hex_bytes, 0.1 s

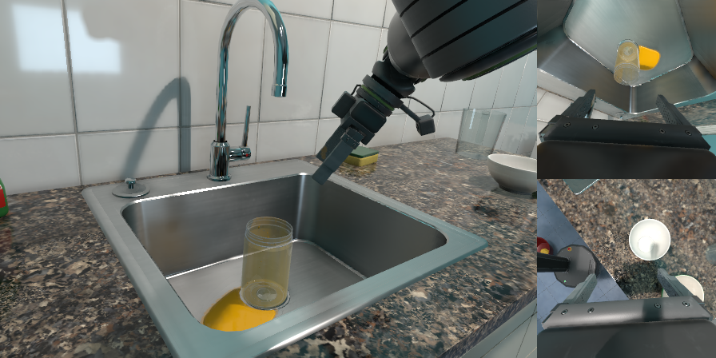R 742 48 748, -42 91 2, -4 -4 100, 110. L 104 175 584, -50 86 9, -17 0 -98, 110. Camera 1190, 3 34 94, 100 -8 0

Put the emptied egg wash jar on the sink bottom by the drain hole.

8008008008008008000007E97FF7CB800800800007
